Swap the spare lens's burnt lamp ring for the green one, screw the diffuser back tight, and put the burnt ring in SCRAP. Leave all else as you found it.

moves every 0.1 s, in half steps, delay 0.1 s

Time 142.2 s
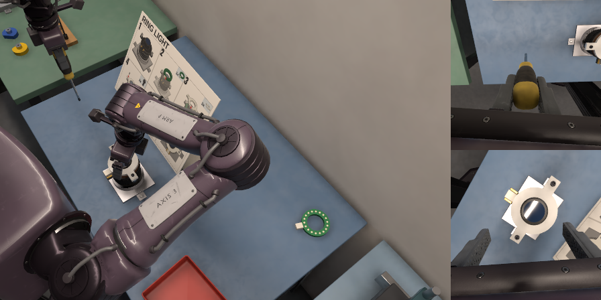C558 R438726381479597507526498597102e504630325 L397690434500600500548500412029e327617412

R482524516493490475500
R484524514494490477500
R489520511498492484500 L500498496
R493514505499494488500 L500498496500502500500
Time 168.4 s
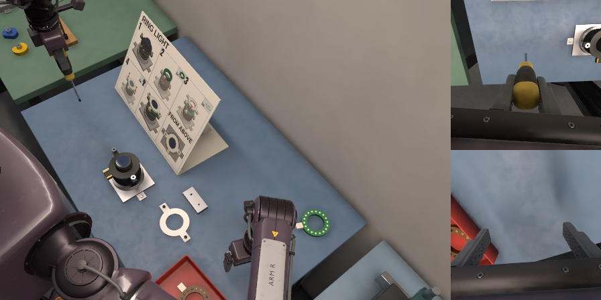C558 R523749320494600498595507531102e514660253 L398690433500600500547500412029e327617412

R569498535502482496500
R567500535502482496500e522492555 Le502498500
R567500537500484496500e522482559
R567498537503484494500e518478560 Le506496501
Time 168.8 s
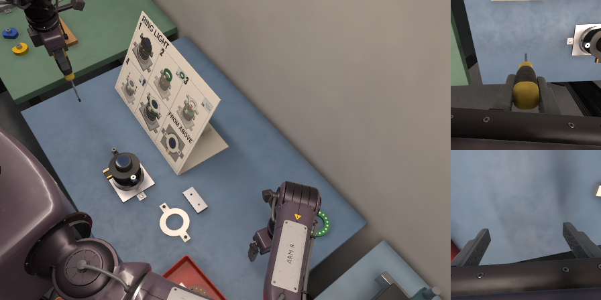C558 R537749327496600498591504542102e517660261 L398690433500600500547500412029e327617412

R567500537503482494500e516480558
R571502535503484494500e513488564
R571508537502484496500
R569512537500484498500
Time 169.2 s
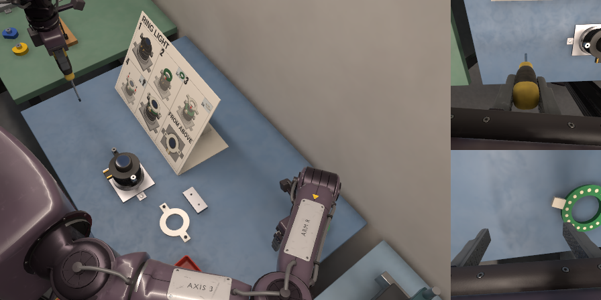C558 R552749335499600499585501553102e521656273 L398690433500600500547500412029e327616412

R561520536500486498500
R547524533500488498500
R534522524500492498500
R524512517502494498500
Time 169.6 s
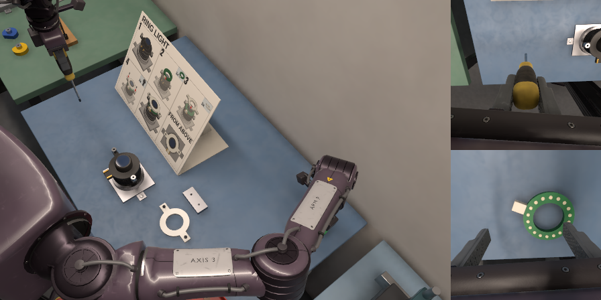C558 R567754344500600499578500563102e522659293 L398690433500600500547500412029e327616412

R513504507
hold
hold
hold
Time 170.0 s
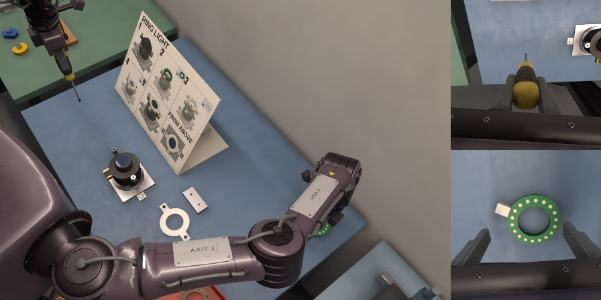C558 R569756346500600500577500564102e522659295 L398690433500600500547500412029e326616412

R500500500500496500497
R500504504500492500500
R501506506500488498500
R503506508500482498500
